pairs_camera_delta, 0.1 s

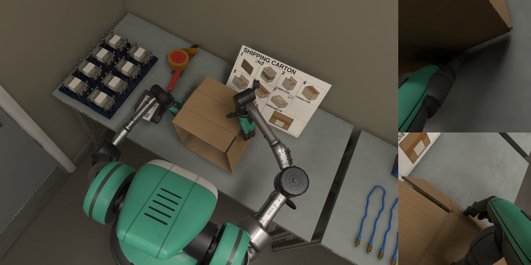R 165 -34 1273, -41 18 89, 75 63 22, 95, tips 15 -8 123, 21 97 126, 4 106 125, -13 107 122, -27 102 103. L -114 -74 1454, -23 27 93, -96 -22 -17, 28, tips 56 -104 75, 26 -140 102, 4 -153 102, -18 -145 98, -39 -123 85. Base. Camera 2122, 8 -42 -91

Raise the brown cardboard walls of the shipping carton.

R: position x=+0 y=+0 z=+0 grip=+1 thumb thumb_x=+0 thumb_y=-2 thumb_z=+0 index index_x=+0 index_y=-2 index_z=+0 middle middle_x=+0 middle_y=+0 middle_z=+0 ring ring_x=+0 ring_y=+0 ring_z=+0 | L: position x=+0 y=+0 z=+0 rotation rx=+0.0 ry=-0.1 rz=+0.2 grip=+1 thumb thumb_x=+0 thumb_y=+0 thumb_z=+0 index index_x=+0 index_y=-4 index_z=-5 middle middle_x=+1 middle_y=+0 middle_z=+0 ring ring_x=+1 ring_y=+0 ring_z=+0 little little_x=+0 little_y=+0 little_z=+0
